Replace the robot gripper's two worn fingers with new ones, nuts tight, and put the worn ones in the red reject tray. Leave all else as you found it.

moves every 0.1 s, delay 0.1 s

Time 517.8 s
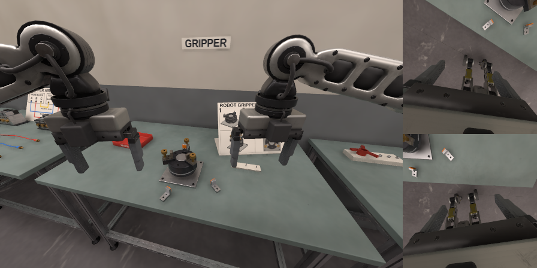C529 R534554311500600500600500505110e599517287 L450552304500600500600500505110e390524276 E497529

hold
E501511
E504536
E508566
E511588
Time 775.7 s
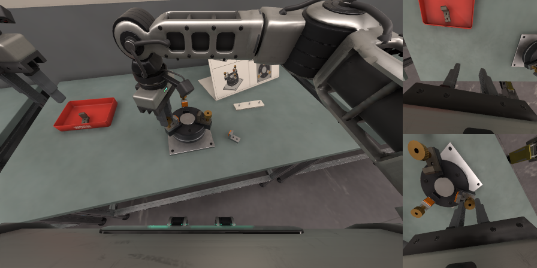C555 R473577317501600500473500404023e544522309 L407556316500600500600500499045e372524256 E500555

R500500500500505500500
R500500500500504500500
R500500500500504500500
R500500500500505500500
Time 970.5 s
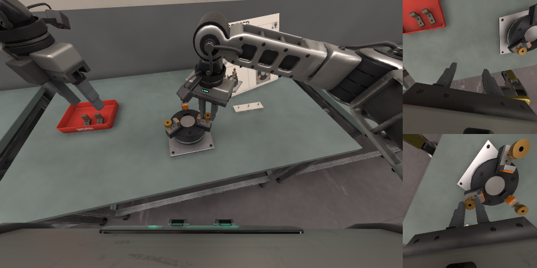C555 R505579324501600501414500551024e574535307 L431557313500600500597500475060e378524270 E500555

R499500500500540501500
R499500500500540501500
R500500500500533501500
R500500500500517501500
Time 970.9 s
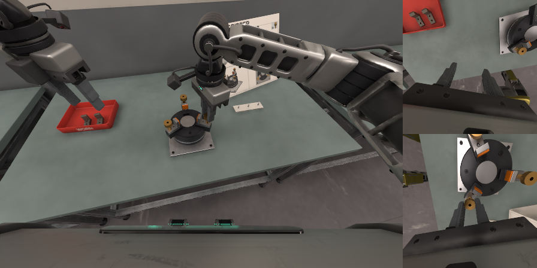C555 R505579324501600501458500591024e574536307 L431556313500600500597500475060e378524270 E500555

R500500500500505500500
hold
hold
R500500500500500500515
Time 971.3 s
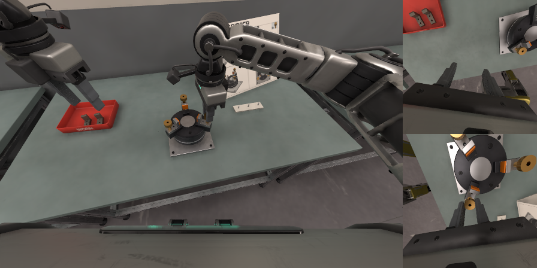C555 R505579324500600501472500596024e574537307 L431556313500600500597500475060e378524270 E500555

R500500500500500500514
hold
hold
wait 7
R500500500500494500500
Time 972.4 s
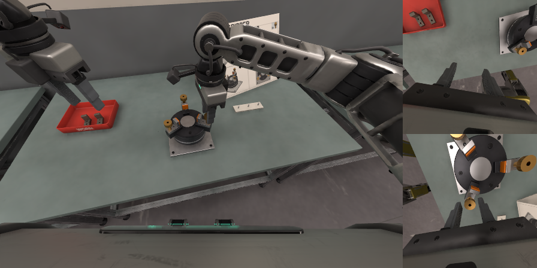C555 R505579324500600501472500596038e574537307 L431556313500600500597500475060e378524270 E500555

R500500500500482500500
R500500500500473500500
R500500500500469499500
R500500500500469499500
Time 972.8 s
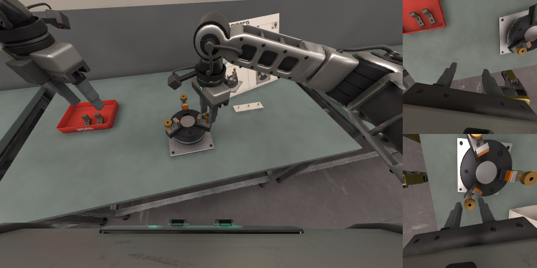C555 R505579324500600501446500584038e574536307 L431556313500600500597500475060e378524270 E500555

R500500500500469500500
R500500500500469500500
R500500500500469500500
R500500500500469500500
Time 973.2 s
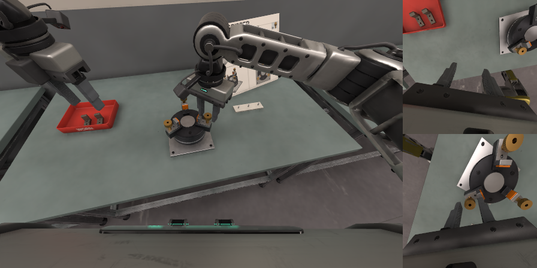C555 R505579324501600501414500551038e574535307 L431556313500600500597500475060e378524270 E500555

R500500500500469500500
R500500500500469500500
R500500500501469499500
R500500500501469499500
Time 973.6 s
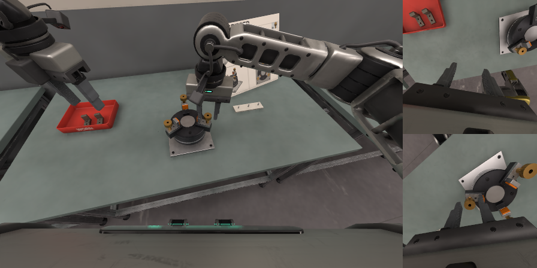C555 R505579324500600501400500507038e575535307 L431556313500600500597500475060e378524270 E500555

R500500500500468500500
R500500500500468500500
R500500501500469500500
R500500501500469500500
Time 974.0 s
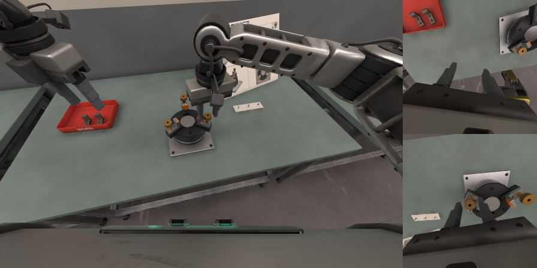C555 R505579324500600502410501456038e575533307 L431556313500600500597500475060e378524270 E500555

R500500500500469499500
R500500500500469499500
R500500500500469500500
R500500500500469500500
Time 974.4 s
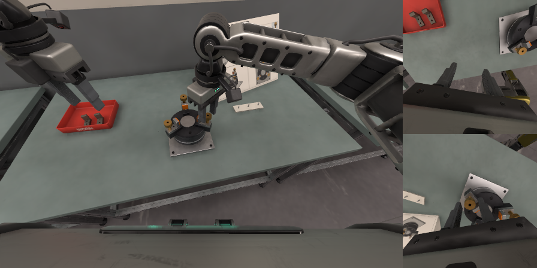C555 R505579324500600502435502424038e575533307 L431556313500600500597500475060e378524270 E500555

R501500500500469500500
R500500500500469500500
R500500500500469500500
R500499500500469499500
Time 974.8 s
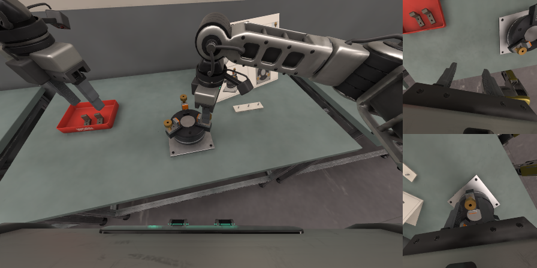C555 R505579324499600502476502403038e576532307 L431556313500600500597500475060e378524270 E500555

R500500500500469499500
R499500500500469500500
R500500499500475500500
R500500499500487500500
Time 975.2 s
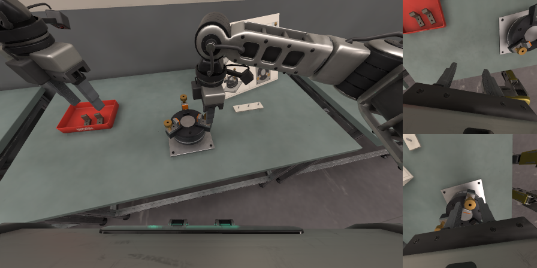C555 R505579324499600502521502402038e576532307 L431557313500600500597500475060e378524270 E500555

hold
R500500500
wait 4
R500500500500500500494
hold
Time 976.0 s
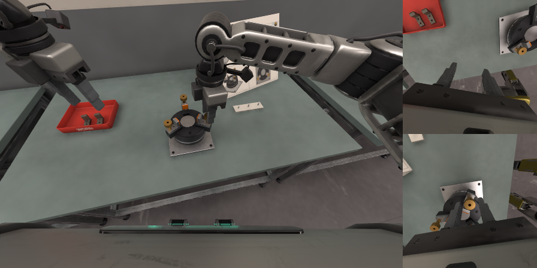C555 R505579324499600502528502404038e576532307 L431556313500600500597500475060e378524270 E500555

hold
R500500500500500500494
hold
R500500500500500500494
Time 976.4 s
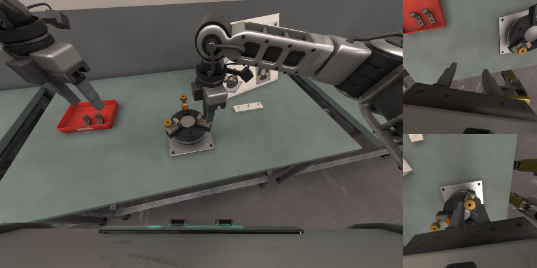C555 R505579324499600502528502404026e576532307 L431556313500600500597500475060e378524270 E500555

hold
hold
hold
R500500500500500500494
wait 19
R500500500500507500500
R500500500500523500500
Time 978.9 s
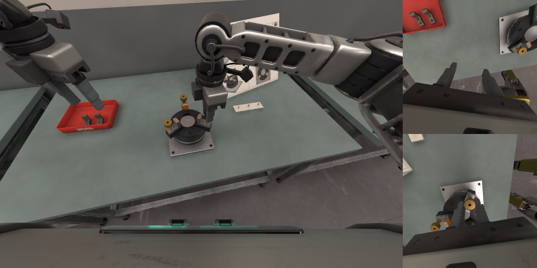C555 R505579324499600502528502404024e576532307 L431556313500600500597500475060e378524270 E500555

R500500500500536500500
R500500500500540500500
R500500500500540501500
R500500500500540501500
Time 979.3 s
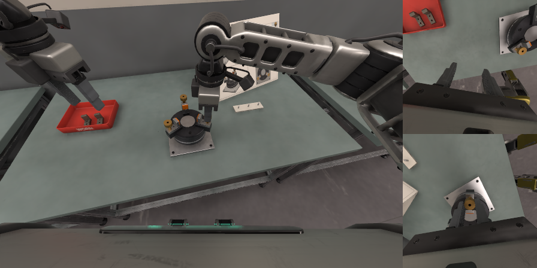C555 R505579324500600502483502401024e575532307 L431556313500600500597500475060e378524270 E500555

R500500500500540501500
R500500500500540500500
R500500500500540500500
R500500500500540501500
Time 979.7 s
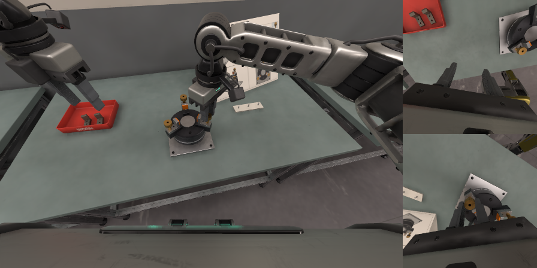C555 R505579324500600502431502428024e575533307 L431556313500600500597500475060e378524270 E500555

R500500500500540501500
R500500500500541501500
R500500500500541501500
R500500500500540501500
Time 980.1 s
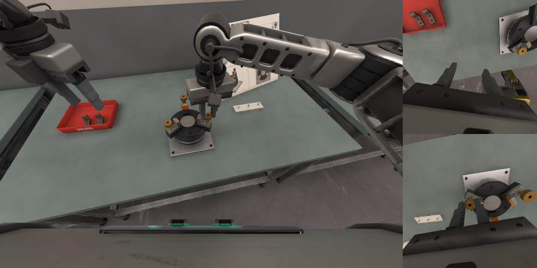C555 R505579324500600502402501479024e575534307 L431556313500600500597500475060e378524270 E500555

R500500500499540501500
R500500500499540501500
R500500500500540500500
R500500500500540500500
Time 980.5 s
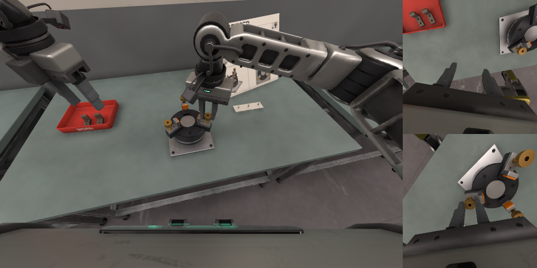C555 R505579324500600501408500538024e575535307 L431557313500600500597500475060e378524270 E500555

R500500500500540501500
R500500500500540501500
R500500500500541501500
R500500500500533500500
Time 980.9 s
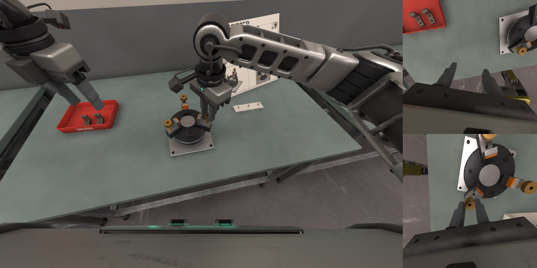C555 R505579324501600501451500587024e574537307 L431557313500600500597500475060e378524270 E500555

R500500500500517500500
hold
hold
R500500500500500500515
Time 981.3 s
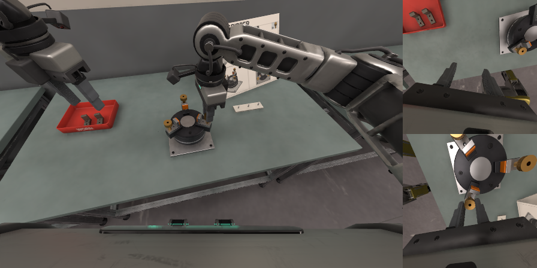C555 R505579324501600500472500596024e574537307 L431556313500600500597500475060e378524270 E500555

R500500500500500500514
hold
hold
hold
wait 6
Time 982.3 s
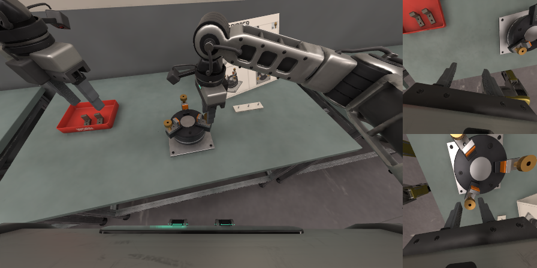C555 R505579324501600500472500596038e574537307 L431556313500600500597500475060e378524270 E500555

R500500500500494500500
R500500500500482500500
R500500500500473500500
R500500500500469499500
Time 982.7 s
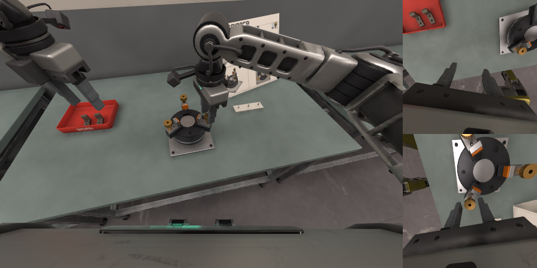C555 R505579324500600501456500590038e574537307 L431556313500600500597500475060e378524270 E500555

R501500500500469499500
R500500500500469500500
R500500500500469500500
R500500500500469500500
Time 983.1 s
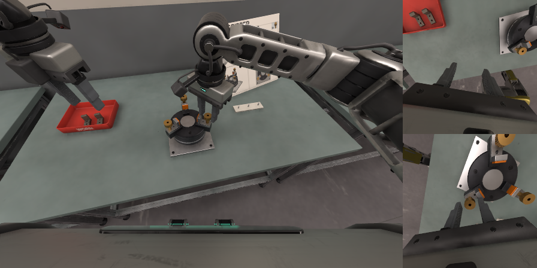C555 R505579324501600501421500561038e574536307 L431556313500600500597500475060e378524270 E500555

R500500500500469500500
R500500500500469500500
R500500500500469500500
R500500500501469499500
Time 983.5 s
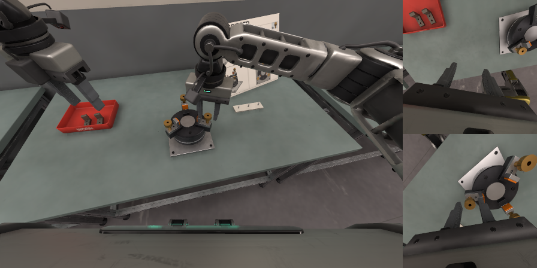C555 R505579324500600501402500519038e575535307 L431556313500600500597500475060e378524270 E500555

R500500500501469499500
R500500500500469500500
R500500500500469500500
R500500501500469500500
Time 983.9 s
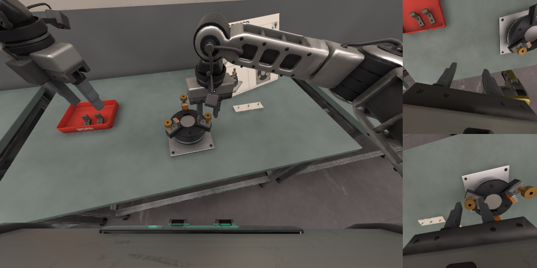C555 R505579324500600502404501473038e575534307 L431557313500600500597500475060e378524270 E500555

R500500501500468500500
R500500500500469499500
R500500500500469499500
R500500500500469500500
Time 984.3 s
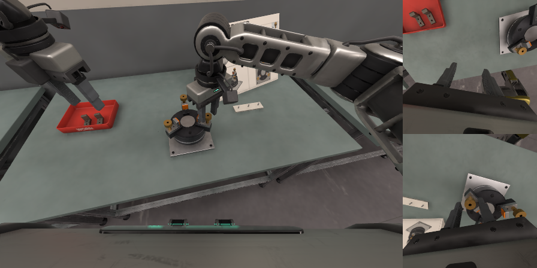C555 R505579324500600502426502432038e575533307 L431556313500600500597500475060e378524270 E500555

R501500500500469500500
R500500500500469500500
R499500500500469500500
R500500500500469500500
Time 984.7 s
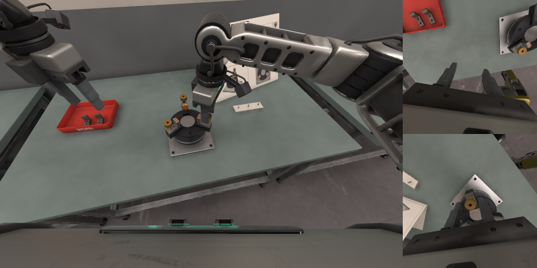C555 R505579324499600502465502406038e575533307 L431556313500600500597500475060e378524270 E500555

R500500500500469499500
R500500500500469499500
R499500500500469500500
R500500500500475500500
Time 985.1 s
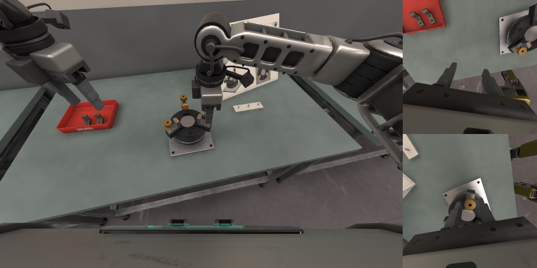C555 R505579324499600502516502401038e576532307 L431557313500600500597500475060e378524270 E500555

R500500499500487500500
R500500499500496500500
hold
hold
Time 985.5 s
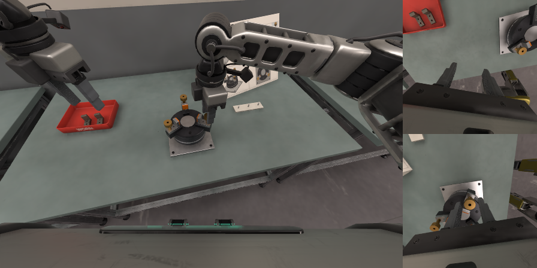C555 R505579324499600502528502404038e576532307 L431556313500600500597500475060e378524270 E500555

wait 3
R500500500500500500494
hold
R500500500500500500494
hold
R500500500500500500494
